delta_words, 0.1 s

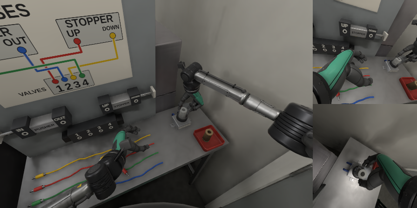R 139 522 461, -39 91 -10, 88 40 26, 47, tips 15 18 124, 24 78 126, 6 81 125, -10 43 56, -22 42 51. L -59 489 275, 63 65 43, 55 1 -83, 62, tips 15 -8 124, 24 -85 125, 6 -85 126, -10 -40 66, -22 -39 60. Base. Head -2 47. Camera 640, 0 73 68, 100 0 0

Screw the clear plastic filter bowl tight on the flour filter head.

R left 4 down 2 near 5 tipnear 1 cw 29 tipleft 1 close 14t502529492i498482497m500481495r500500500l501499501 L left 1 open 1t500500500i500500500m500500500r500500500l500500500 B500500500 E500500
